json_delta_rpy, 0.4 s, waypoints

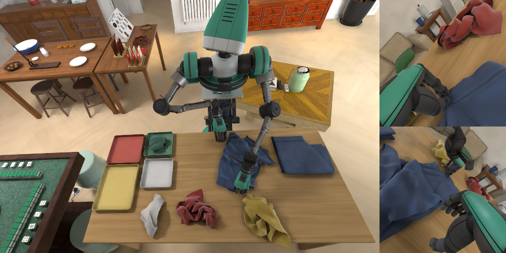R 344 -33 125, 2 1 -100, 98 19 2, 61, tips 15 9 124, 21 85 125, 4 84 125, -12 85 122, -27 87 109. L 658 26 25, 10 -5 -99, -89 45 -11, 0, tips 15 -38 124, 21 -49 125, 8 -49 126, -12 -47 121, -27 -49 110. Base. Camera 1022 -144 1108, -61 -8 -79, -1 100 -9

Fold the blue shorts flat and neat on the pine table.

{"right": {"position": {"x": 31.4, "y": -24.8, "z": 1.4}, "rotation": {"roll": 0.3, "pitch": -1.4, "yaw": 0.6}, "thumb": {"thumb_x": 0.1, "thumb_y": 0.1, "thumb_z": 0.0}, "index": {"index_x": 0.0, "index_y": 0.1, "index_z": 0.0}, "middle": {"middle_x": 0.5, "middle_y": -0.3, "middle_z": 0.6}, "ring": {"ring_x": 0.1, "ring_y": -0.3, "ring_z": -0.3}}, "left": {"position": {"x": -3.6, "y": 8.4, "z": 15.9}, "rotation": {"roll": -0.2, "pitch": -0.4, "yaw": 1.9}, "thumb": {"thumb_x": 4.7, "thumb_y": -33.6, "thumb_z": -17.0}, "index": {"index_x": -2.8, "index_y": 21.0, "index_z": -10.0}, "middle": {"middle_x": -2.9, "middle_y": 10.4, "middle_z": -6.2}, "ring": {"ring_x": 0.0, "ring_y": 0.1, "ring_z": 0.0}, "little": {"little_x": 0.1, "little_y": -0.3, "little_z": 0.0}}, "base": {"forward": 0.2, "left": 0.1, "turn_left": 0.0}}
